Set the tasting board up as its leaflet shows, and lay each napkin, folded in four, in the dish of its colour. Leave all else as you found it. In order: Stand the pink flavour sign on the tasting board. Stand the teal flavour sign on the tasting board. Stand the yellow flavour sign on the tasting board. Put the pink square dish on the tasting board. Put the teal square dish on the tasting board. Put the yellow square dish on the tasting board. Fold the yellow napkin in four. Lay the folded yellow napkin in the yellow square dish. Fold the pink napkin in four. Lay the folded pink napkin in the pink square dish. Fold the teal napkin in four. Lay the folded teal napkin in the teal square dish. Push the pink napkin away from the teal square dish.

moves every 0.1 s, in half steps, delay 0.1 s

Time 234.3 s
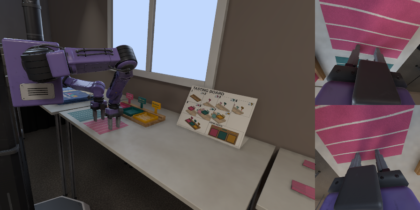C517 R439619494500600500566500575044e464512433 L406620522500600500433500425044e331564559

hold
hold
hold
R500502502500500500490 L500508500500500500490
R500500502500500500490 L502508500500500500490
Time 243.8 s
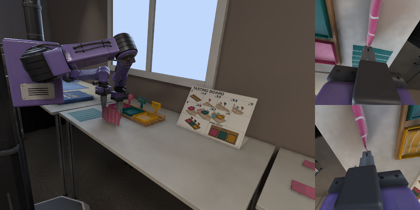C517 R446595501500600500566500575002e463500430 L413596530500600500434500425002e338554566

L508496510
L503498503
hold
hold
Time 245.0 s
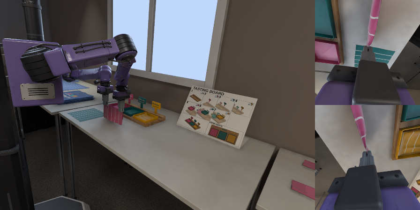C517 R447595503500600500566500575002e463501431 L415595532500600500434500425002e339553566

hold
hold
hold
hold
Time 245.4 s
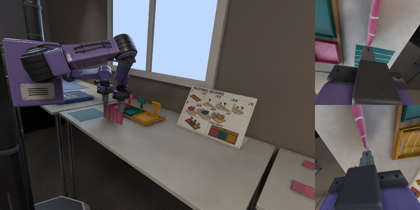C517 R447595503500600500566500575002e463501431 L415595532500600500434500425002e339553566

hold
R500500498
R499504496 L498504500
R497510495 L495508497
R494518491 L490516492
R491524488 L487524486
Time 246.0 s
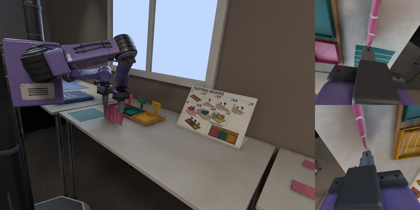C517 R447596503500600500566500575002e463501431 L414596532500600500434500425002e339554566

R488526480 L486528483
R487526476 L485528479
R484526475 L482524475
R482526473e507508492 L480524474
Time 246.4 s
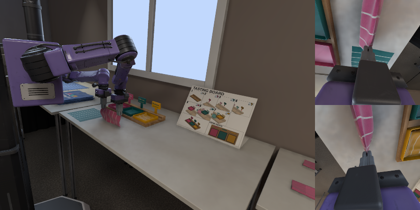C517 R445600500500600500566500575002e463502431 L412601529500600500434500425002e337555565

R478526474 L476524474
R476528474 L474524475e481514490
R477526476 L477526476e483516487
R477526476 L479526476
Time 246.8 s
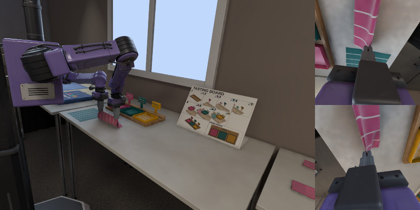C517 R441605496500600500566500575002e464503430 L408605524500600500434500425002e334557564

R476526474 L481528477
R476528472 L479526478
R476528474 L477526478
R477526476 L477526476
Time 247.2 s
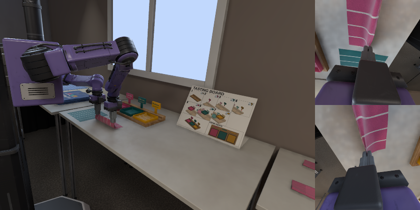C517 R437609491500600500566500575002e464504430 L404610520500600500434500425002e332560562

R479526476e502512502 L479526476
R480526476 L480526476
R482526475 L480526476
R482526475 L480524476
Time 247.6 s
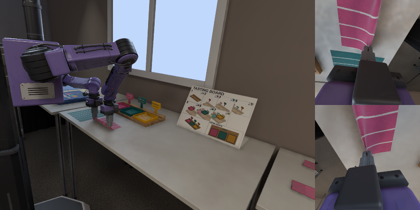C517 R433614487500600500566500575002e464505431 L401614516500600500434500425002e329561560

R480522476 L479522476
R481518477 L479520478
R484514481 L482516483
R488512484 L489512486
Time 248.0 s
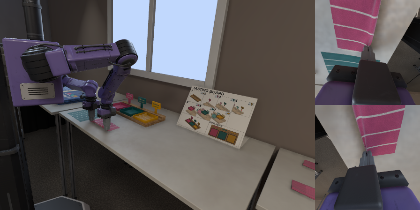C517 R430618484500600500566500575002e464506432 L397618512500600500434500425002e327563559

L494506491
R497502497
hold
hold
